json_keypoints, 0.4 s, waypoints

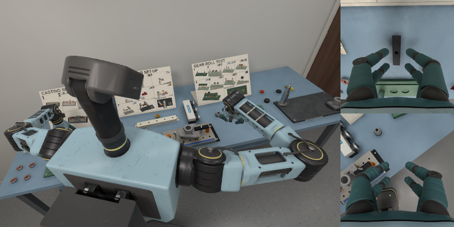R 520 -330 1069, 48 -10 -87, -20 -98 0, 32, tips 19 -24 131, 19 24 131, -19 24 131, -19 -24 131. L 381 638 906, 0 0 -100, 40 -92 0, 34, tips 19 25 131, 19 -25 131, -19 -25 131, -19 25 131. Base. Camera -199 -235 1740, 71 23 -67, 23 -97 -9
{"right": {"points": [462.2, -318.8, 1173.3, 524.9, -304.7, 1068.7, 514.4, -355.8, 1068.5], "thumb": [18.8, -24.1, 130.9], "index": [18.6, 24.3, 130.9], "middle": [-18.6, 24.4, 130.7], "ring": [-18.6, -24.3, 130.8]}, "left": {"points": [380.3, 637.8, 1025.8, 391.6, 613.8, 905.8, 370.1, 662.8, 905.9], "thumb": [18.6, 25.0, 131.3], "index": [18.6, -24.7, 131.3], "middle": [-18.6, -25.3, 130.8], "ring": [-18.6, 25.3, 130.9]}, "base": [0.0, 0.0, 0.000]}

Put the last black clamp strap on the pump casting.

{"right": {"points": [462.6, -319.4, 1173.0, 525.3, -305.0, 1068.4, 514.7, -356.6, 1068.2], "index": [18.6, 24.6, 130.9], "middle": [-18.6, 24.9, 130.7], "ring": [-18.6, -24.5, 130.8]}, "left": {"points": [375.7, 637.3, 985.2, 386.5, 614.3, 865.2, 365.9, 661.0, 865.3], "thumb": [18.6, 24.8, 131.3], "index": [18.6, -23.7, 131.3], "middle": [-18.6, -24.3, 130.8], "ring": [-18.6, 24.6, 130.9]}}
